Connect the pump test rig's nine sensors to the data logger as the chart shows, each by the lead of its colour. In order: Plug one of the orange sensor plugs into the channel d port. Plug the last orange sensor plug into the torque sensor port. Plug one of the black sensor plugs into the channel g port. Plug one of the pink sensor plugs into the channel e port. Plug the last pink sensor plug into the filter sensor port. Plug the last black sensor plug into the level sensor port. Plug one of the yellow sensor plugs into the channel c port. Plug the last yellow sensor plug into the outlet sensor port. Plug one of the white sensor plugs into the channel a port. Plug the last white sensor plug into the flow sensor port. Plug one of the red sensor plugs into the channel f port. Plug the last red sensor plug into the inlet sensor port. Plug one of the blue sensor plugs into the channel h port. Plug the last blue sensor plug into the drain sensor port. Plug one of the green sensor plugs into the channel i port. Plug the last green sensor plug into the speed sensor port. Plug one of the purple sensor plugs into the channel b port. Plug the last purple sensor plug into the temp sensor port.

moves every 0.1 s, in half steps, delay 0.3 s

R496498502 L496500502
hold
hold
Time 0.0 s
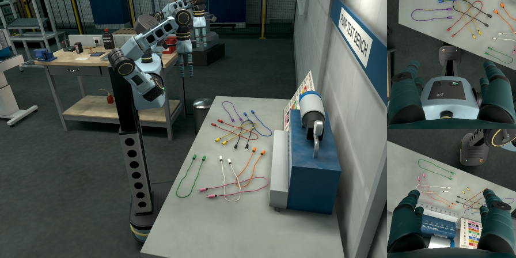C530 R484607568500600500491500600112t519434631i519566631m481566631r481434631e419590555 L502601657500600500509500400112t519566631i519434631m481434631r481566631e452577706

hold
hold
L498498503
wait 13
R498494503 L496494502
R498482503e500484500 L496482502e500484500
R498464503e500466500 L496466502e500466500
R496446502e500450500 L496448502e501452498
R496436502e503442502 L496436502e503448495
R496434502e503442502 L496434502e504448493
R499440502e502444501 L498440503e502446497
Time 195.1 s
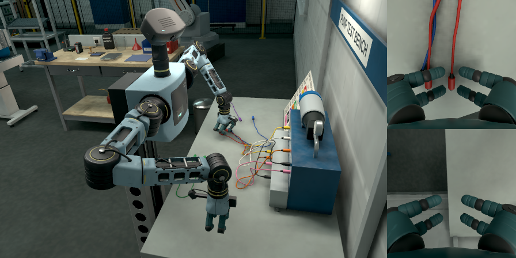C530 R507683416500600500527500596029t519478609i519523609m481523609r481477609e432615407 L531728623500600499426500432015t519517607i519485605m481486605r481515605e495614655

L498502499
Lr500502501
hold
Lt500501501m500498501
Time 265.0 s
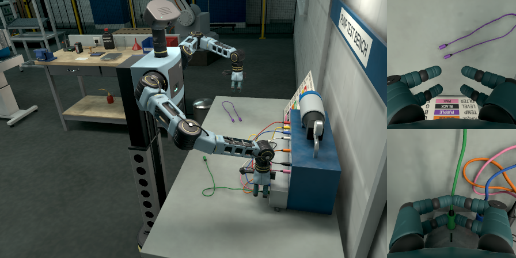C530 R556723491499600500524500597000t519495608i519507608m481511607r481488608e484643488 L555683672500600500527500596029t519522609i519477609m481477609r481523609e496612718

hold
R499498502
hold
hold
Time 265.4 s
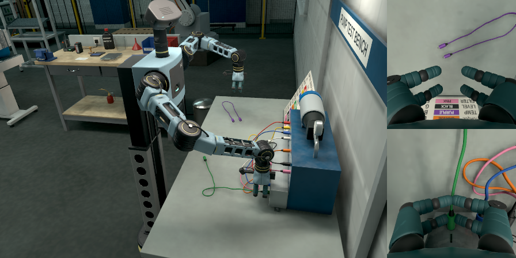C530 R556723491499600500524500597000t519495608i519507608m481511607r481488608e484643487 L555683672500600500527500596029t519522609i519477609m481477609r481523609e496612718

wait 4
R497498501
hold
hold
hold
Rr500519483
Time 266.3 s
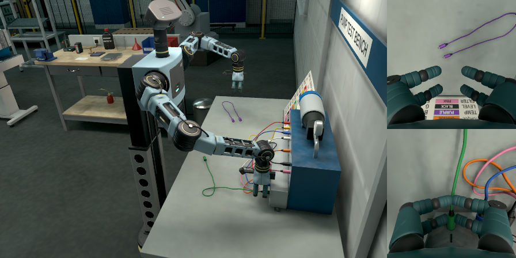C530 R555723491498600501524500597000t519495608i519507608m481511607r481488608e483643487 L555683672499600500527500596029t519522609i519477609m481477609r481523609e496612718

Rt500505494i500489489m500488491r500512490
Rt500492499i500504497m500501498r500500498
Rt500486501i500515501m500510502r500491502
Rt500485502i500517502m500512502r500489502
Rt500487501i500514502m500512502r500489501
R498500499t500494501i500507501m500505501r500495501
Ri500502500r500499500
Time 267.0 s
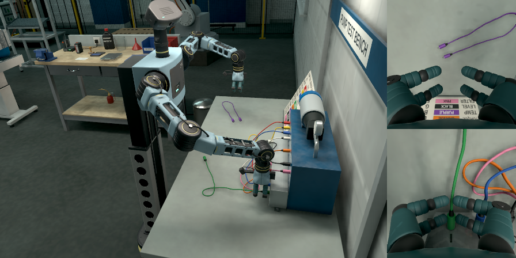C530 R555723491498600501524500597017t519484609i519516608m481518608r481482609e483643487 L555683672500600500527500596029t519522609i519477609m481477609r481523609e496612718

R496494500m500499500
R488470504
R472442509
R440418518500496500500
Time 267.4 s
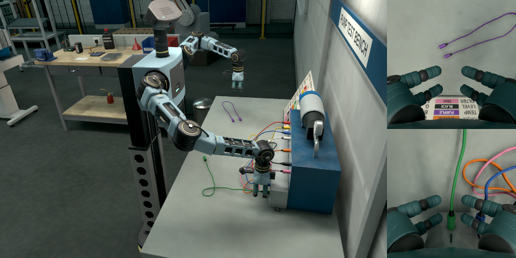C530 R555723491498600501524500597029t519477609i519523609m481523609r481477609e483643487 L555683672499600500527500596029t519522609i519477609m481477609r481523609e496612718

R409408527500486500500
R386410539502464501500
R379416551501444503500
R390424567501428503500
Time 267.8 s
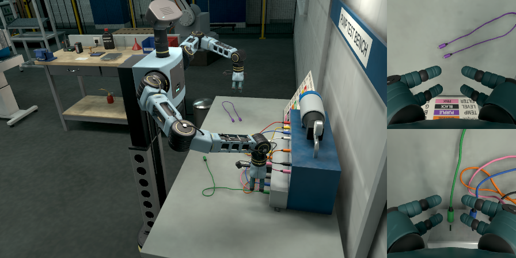C530 R548712493499600500522500598029t519477609i519523609m481523609r481477609e475639480 L556683672499600500527500596029t519522609i519477609m481477609r481523609e496612718

R406432579501420503500
R423438585501416503500
R437444586502416504500
R446450586501416503500e502482497
